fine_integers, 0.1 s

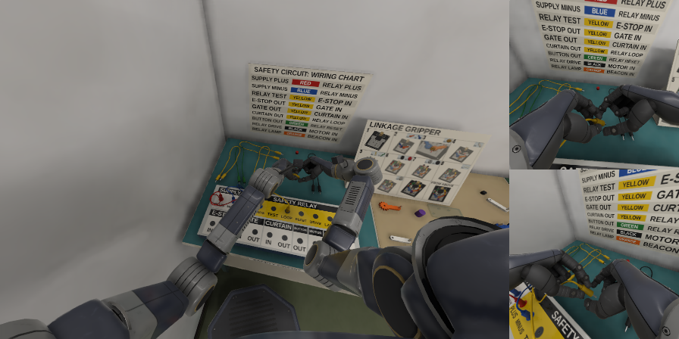R 498 -273 120, 2 68 -73, 100 -4 -1, 13, tips 15 27 125, 15 66 126, 7 43 68, -10 42 59, -22 40 54. L 497 -249 129, -3 -65 -76, -100 5 0, 1, tips 15 -38 124, 25 -58 126, 6 -52 124, -10 -41 57, -22 -41 51. Base. Head -11 52. Camera 108 -16 707, 61 -12 -78, -19 -98 0
49826,-27319,12007,-18253,-17462,-7132,1252,1524,2729,12469,1534,6624,12573,664,4338,6754,-1001,4168,5943,-2154,3983,5369,49675,-24907,12870,17590,-18432,6572,127,1463,-3836,12442,2469,-5774,12609,560,-5152,12438,-1000,-4091,5712,-2170,-4121,5138,0,0,0,-1920,8990

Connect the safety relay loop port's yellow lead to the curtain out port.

49826,-27339,11998,-18256,-17460,-7133,1249,1534,2801,12469,1536,6609,12576,659,4394,6915,-1002,3931,6309,-2119,3854,5742,49685,-24902,12885,17590,-18431,6574,0,1707,-5476,11866,2244,-4659,12214,596,-4554,12185,-1004,-4184,5622,-2127,-4114,5125,6,14,2,-1904,8981
